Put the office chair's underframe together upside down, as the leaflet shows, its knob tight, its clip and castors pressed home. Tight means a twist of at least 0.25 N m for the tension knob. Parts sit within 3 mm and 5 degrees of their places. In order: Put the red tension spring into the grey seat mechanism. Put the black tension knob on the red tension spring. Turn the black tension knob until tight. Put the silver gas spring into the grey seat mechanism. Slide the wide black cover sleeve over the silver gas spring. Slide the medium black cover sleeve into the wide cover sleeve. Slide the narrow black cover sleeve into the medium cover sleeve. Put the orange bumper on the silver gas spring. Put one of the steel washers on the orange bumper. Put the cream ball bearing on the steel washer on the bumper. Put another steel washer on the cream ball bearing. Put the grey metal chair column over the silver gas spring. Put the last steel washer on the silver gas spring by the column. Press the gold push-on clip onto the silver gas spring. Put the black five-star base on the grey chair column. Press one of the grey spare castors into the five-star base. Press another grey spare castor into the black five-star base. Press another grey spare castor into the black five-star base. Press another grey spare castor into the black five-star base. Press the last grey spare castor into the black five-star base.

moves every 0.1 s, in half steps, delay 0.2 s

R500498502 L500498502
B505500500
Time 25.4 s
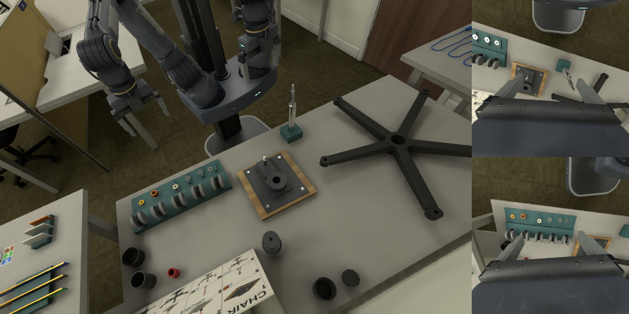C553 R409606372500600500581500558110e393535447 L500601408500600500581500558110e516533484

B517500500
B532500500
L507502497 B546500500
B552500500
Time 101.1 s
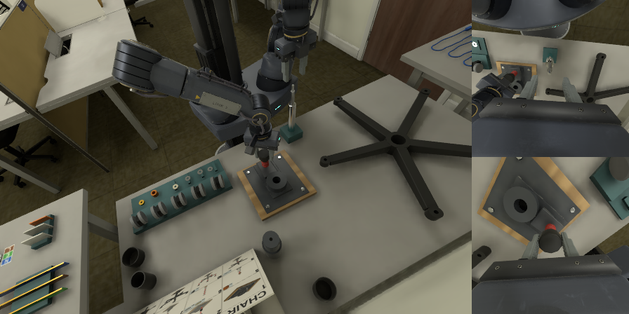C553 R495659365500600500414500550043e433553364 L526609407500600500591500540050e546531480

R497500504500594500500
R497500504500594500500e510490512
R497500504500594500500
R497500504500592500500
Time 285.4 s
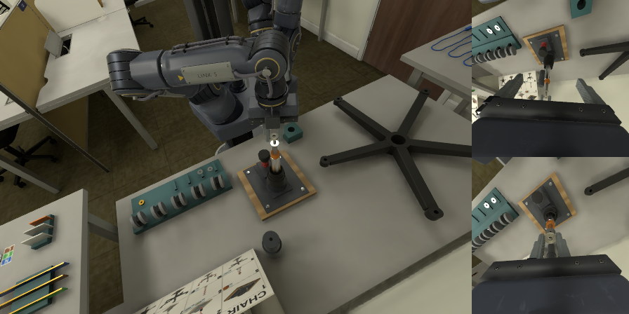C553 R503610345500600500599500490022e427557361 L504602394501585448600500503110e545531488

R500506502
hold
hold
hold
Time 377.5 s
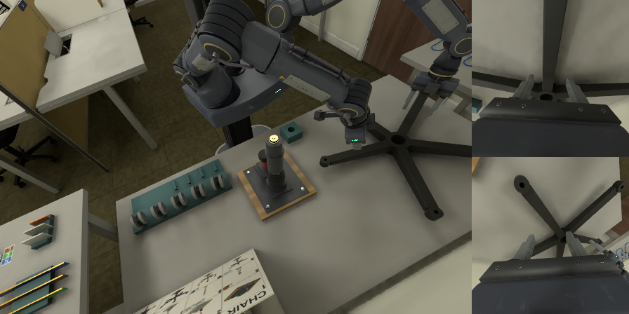C553 R573645364537591520512474596064e488546365 L637661400483596480576500435066e595556445

R533556518474466487500e553530530
R526546515477472492500
R519534509481478494500e535520523
R511524506487484496500
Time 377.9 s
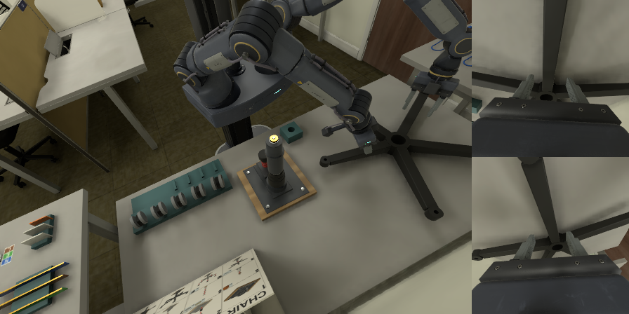C553 R580657367540591513487491599064e498551369 L637661400483596480576500435066e595556445

R505514505492490497500
hold
R498498500
hold
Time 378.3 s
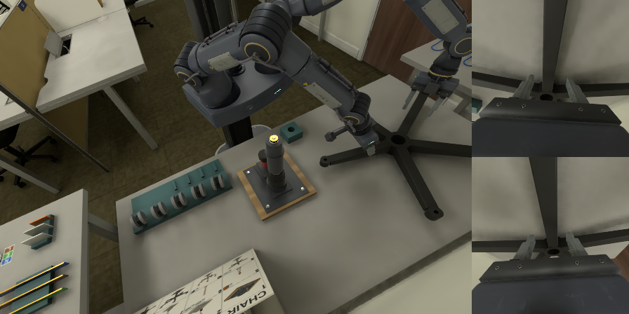C553 R583662368541591510476500597064e503554372 L637661400483596480576500435066e595556445

hold
hold
hold
R496498499
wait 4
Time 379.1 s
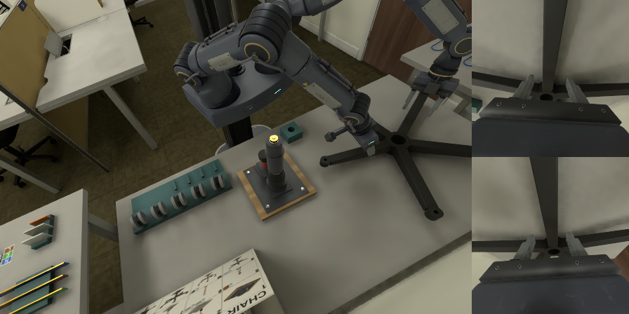C553 R583662368541591510477500597064e503554372 L637661400483596480576500435066e595556445

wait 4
R502506502500500500503 L496508499500500500503
R506516503500500500495 L494518497500500498494e501514486
R511528506 L492530497
R513534506498500498489 L489534496500502500493
R517538509 L490540498
R517536509 L492538497500500500493
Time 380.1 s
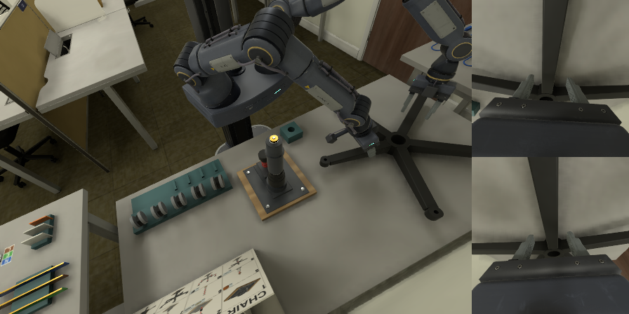C553 R585666369541591510477500597060e506559373 L636666399483597480576500435069e596559443

R517536507500500500497 L491538496500500500494
R515536505500500500496 L491536494500500498493
R511528504 L491528494500500498493
R508518503 L493516495500500500497
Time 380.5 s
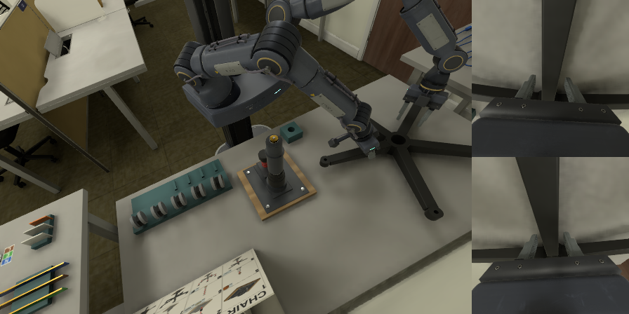C553 R589675370541591510476500597052e510567374 L634675398483597481576500435062e597565441

L496506499
L498500502
hold
R498498500
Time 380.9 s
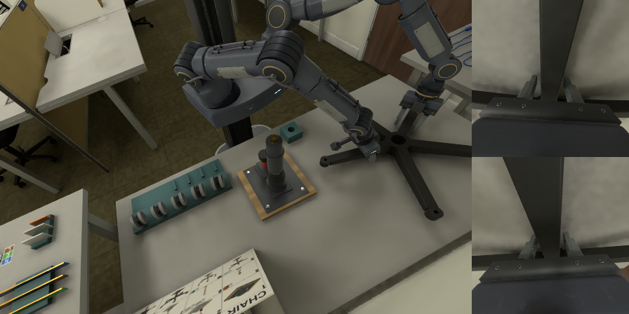C553 R591679371541591510476500597052e511570374 L634679397483597481576500435052e598567441

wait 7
R498498500500500500460 L498498500500500500460
R498498500500500500460 L498498500500500500460
R498498502500500500460 L498498500500500498460
L498498502500500498460
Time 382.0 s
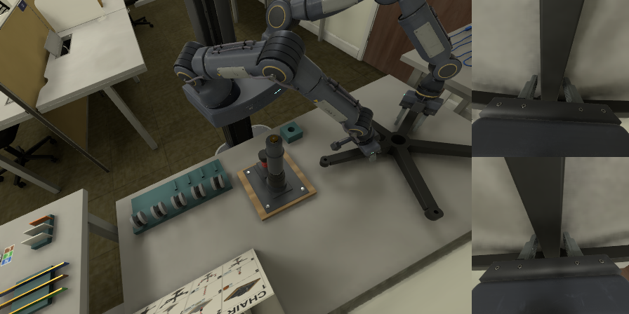C553 R591679371541591510477500597052e511570374 L634679397483597481576501435048e597567441

L498496502498500500466
R498498500500500498461
hold
hold
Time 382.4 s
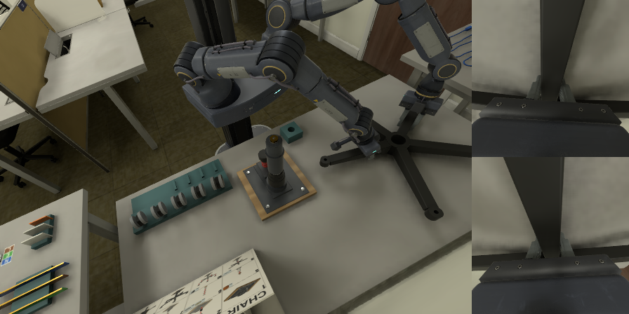C553 R591679371541591510476500597032e511570374 L634679397483597481576500435032e597566441

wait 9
R498492500 L498492502
R498486500 L498486502
R498478498 L498476502
R498470498 L498468500
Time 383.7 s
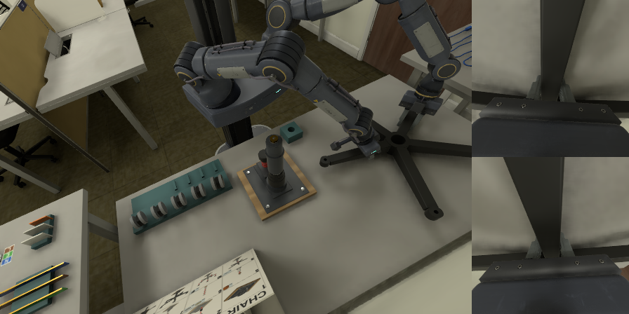C553 R591678371541591510476500597032e511570374 L633679398483597481576501435032e597566441

R496468497 L498466500498502500500
R498468500e500478510 L500462502
R500468498 L502462502
R498470498 L500466500
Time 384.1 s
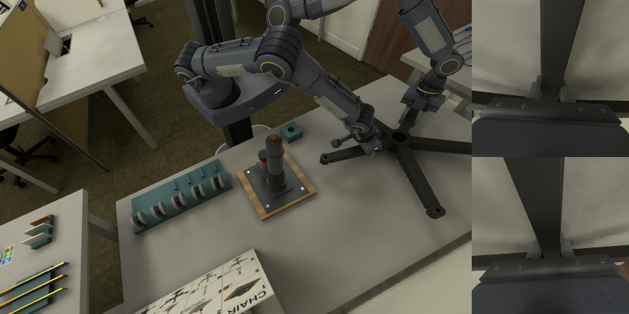C553 R591673371541591511476499597032e510566374 L633673398483597482576501435032e596562441

R497476495 L498474500
R497482495 L498478500
R496488497 L498484500
hold
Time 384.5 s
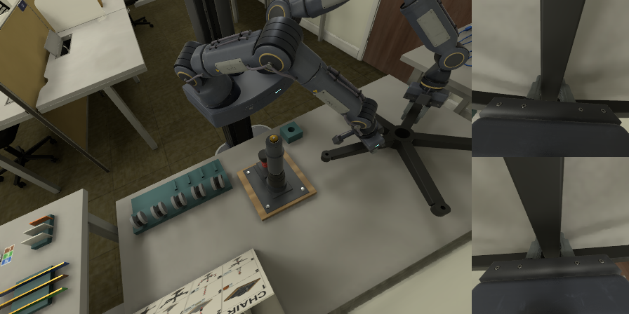C553 R591669371541590511476499597032e509563375 L633669398484597481576501435032e595559442

hold
hold
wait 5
R496478499 L498474502
R496458501 L496454501
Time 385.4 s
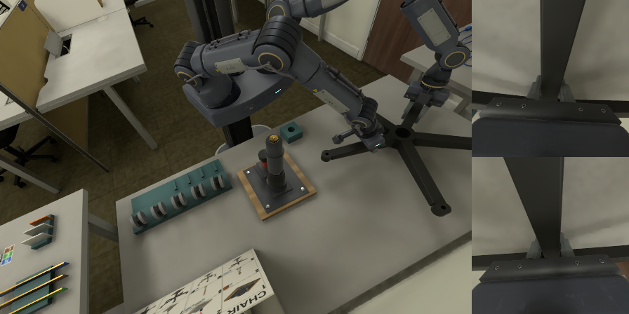C553 R591669371541590511476499597032e509562375 L633669397483597481576501435032e595559442

R494434499 L494432501
R492420499 L492420501e480458509
R492410499 L492412501
R490410500496502499500 L492410501498504500500
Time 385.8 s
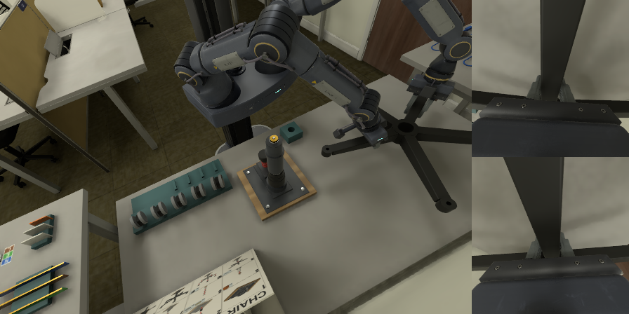C553 R590658371541591511477499597032e506554377 L633658397483597481576500435032e592551444

R490414500 L493414503
R488416498 L491416504
R486416497 L489416504
R484414497498502498500 L487414504498504500500
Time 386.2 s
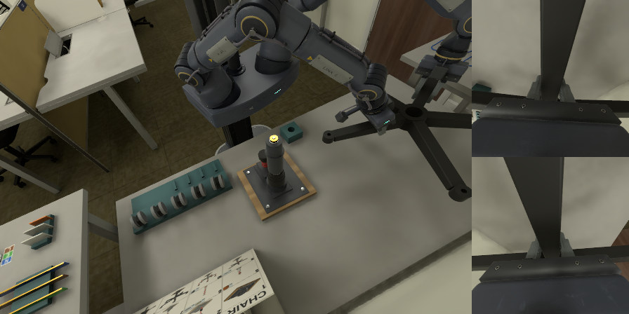C553 R588640371541591510477500597032e500543380 L631640398483597481576500435032e587541448

R480416498 L483416503
R476416498 L478416500
R468418498496504497500 L468418498498504500500
R462422497 L462422495498506500500e467464514
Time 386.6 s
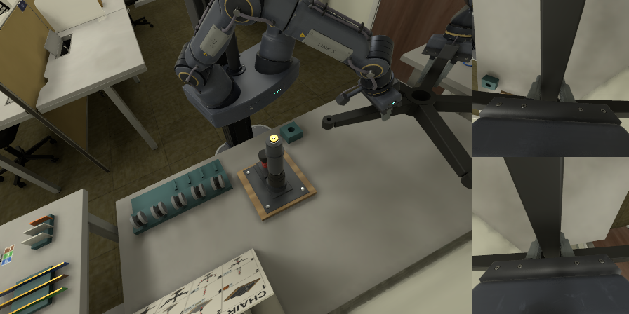C553 R585624372541591510478500597032e493533383 L628624397483597481575500434032e581533452

R452426495 L454426494
R447430492498504500500 L451430491498506500500
R439438491 L445438488
R433446488498504500500 L438446485
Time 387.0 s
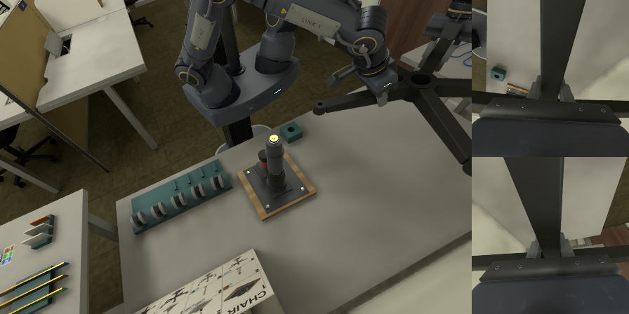C553 R576609371542590508480500598032e481524385 L619609396483597481574500432032e573525456

R430460483 L434458482498504500500
R427468478496502499500 L429468479498504500500
R425480476496504499500 L427480477498504500500
R423488476 L423488474498506500500
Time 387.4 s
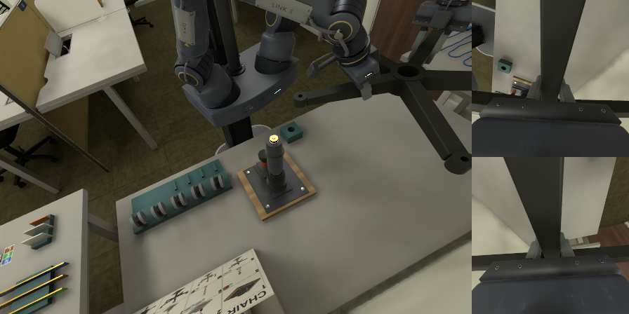C553 R563602369542590508482500598032e471519386 L607601393483597481573500431032e568520459

R421492475498504500500 L423492474
R421492475 L423492474
R421494473 L423494474498504502500
R421496473498504500500 L425494474498506502500e477494490
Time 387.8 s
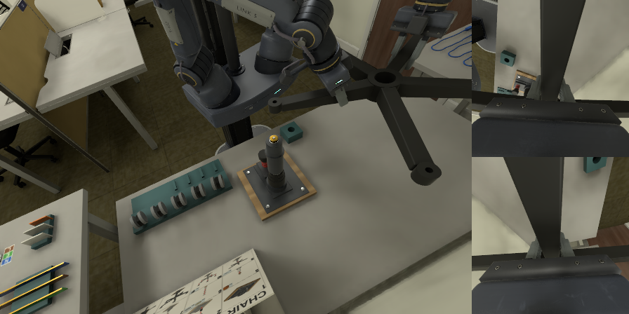C553 R545600363543590507484500599032e453514387 L589600386483597482571499430032e561516461

R421496473 L425496474
R422496472498504500500 L425496474498506502500
R421496473 L425496476
R422494472496504501500 L425496476498506502500
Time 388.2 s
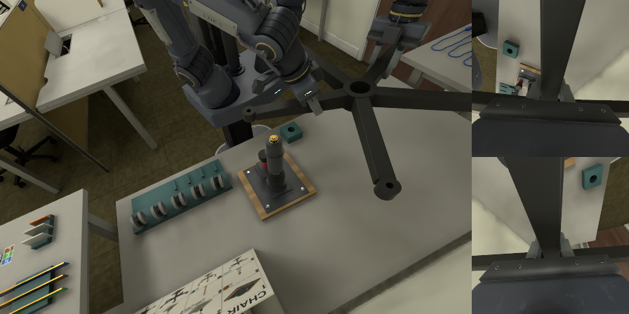C553 R529600358543590507485500599032e442513389 L573600381483597482570499429032e556515459

R423494474496504501500 L427494477
R423496474498506500500 L427492477498506500500
R421496473 L425494476498508500500
R423494474496506501500 L423496474
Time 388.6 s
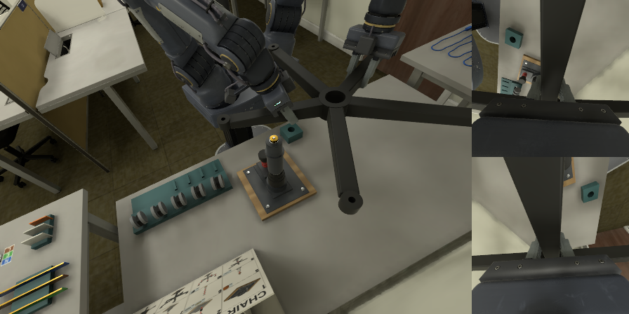C553 R512600353543590506486500599032e432512394 L558600375483597482569499428032e551514457

R423494474 L425498474
R427494477 L429496479498506502500
R444496484498504502500 L446496486
R459494489 L461496491
